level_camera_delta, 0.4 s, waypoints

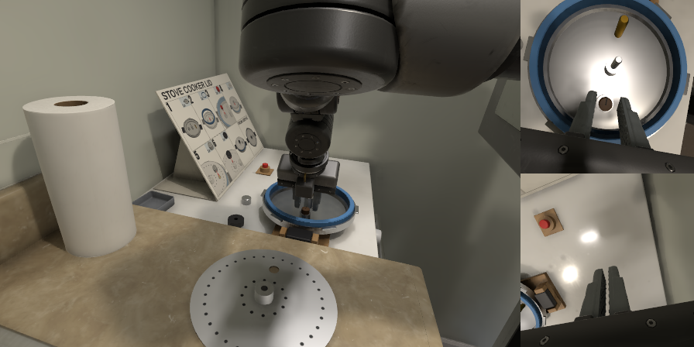R 144 231 917, 0 100 0, 38 0 92, 6. L 114 323 544, 13 91 40, 96 -1 -29, 28. Base. Camera 391, 2 43 90, 100 -4 0

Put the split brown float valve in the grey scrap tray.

R500500500500500500502 L499510500501500501500 B500500500
